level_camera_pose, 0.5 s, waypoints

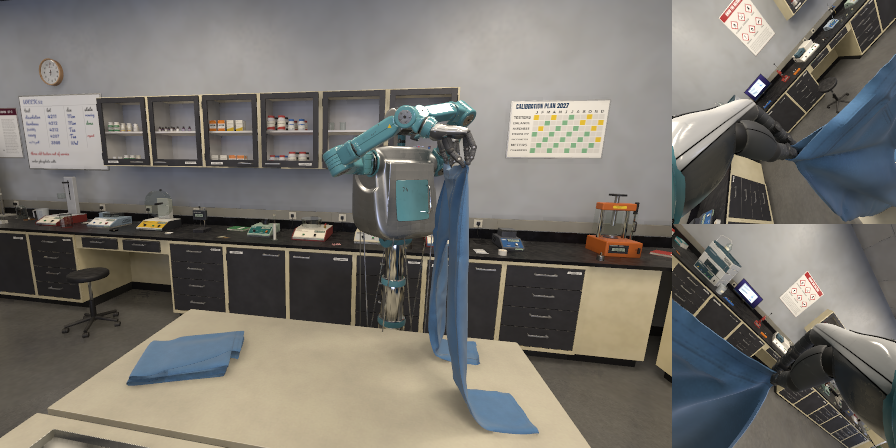R 386 -23 948, 39 90 -20, 87 -43 -23, 0, tips 15 37 125, 21 50 125, 4 48 125. L 440 -25 1242, 14 99 -4, -94 15 32, 0, tips 15 -40 126, 23 -50 126, 6 -52 127. Base. Camera 778, 0 18 98, 100 -1 0
R596494487539590480587457477000t500500500i500500500m500500500 L610494561514599496406515532000t500500500i500500500m500500500 B500500500

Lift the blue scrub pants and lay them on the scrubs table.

R601494486540590480587456477000t504532485i498479490m501491495 L615494559514599496406515532000t503466484i496520490m499511494 B488486500
